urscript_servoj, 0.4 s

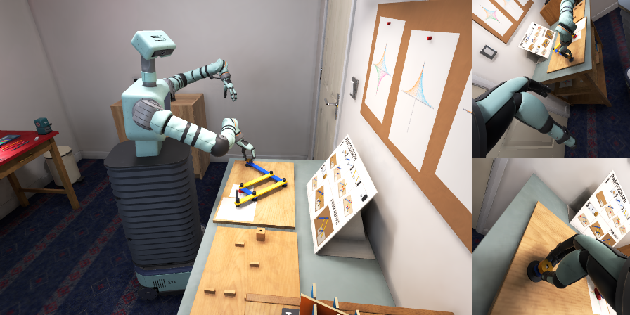R joints 66 22 -72 94 78 -133 163, 483 -36 51, 0 -1 -100, 81 -59 0, 15, tips 8 26 103, 17 55 104, 4 53 105. L joints 20 85 5 107 139 -93 -9, 421 370 272, 0 0 -100, -50 87 0, 81, tips 13 10 103, 18 -89 104, 3 -90 105. Torso joints 248. Base. Camera 344 -1304 734, 5 88 -46, 100 -8 -5
servoj([1.1602, 0.3891, -1.2564, 1.6432, 1.3644, -2.3262, 2.8503]) # right
rq_move(207) # right
set_thumb([0.008, 0.026, 0.103]) # right
set_index([0.017, 0.055, 0.104]) # right
set_middle([0.004, 0.053, 0.105]) # right
servoj([0.3435, 1.4772, 0.0849, 1.8595, 2.4285, -1.6152, -0.1527]) # left
rq_move(0) # left
set_thumb([0.013, 0.010, 0.103]) # left
set_index([0.018, -0.089, 0.104]) # left
set_middle([0.003, -0.090, 0.105]) # left
set_torso([0.248])
set_base([0.000, 0.000, 0.0000])

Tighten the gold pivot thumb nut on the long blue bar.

servoj([1.1586, 0.3887, -1.2572, 1.6423, 1.3706, -2.3312, 2.8589]) # right
rq_move(190) # right
set_thumb([0.007, 0.023, 0.104]) # right
set_index([0.016, 0.057, 0.105]) # right
set_middle([0.004, 0.057, 0.105]) # right
servoj([0.3440, 1.4767, 0.0842, 1.8580, 2.4288, -1.6158, -0.1537]) # left
set_base([0.000, 0.000, -0.0001])
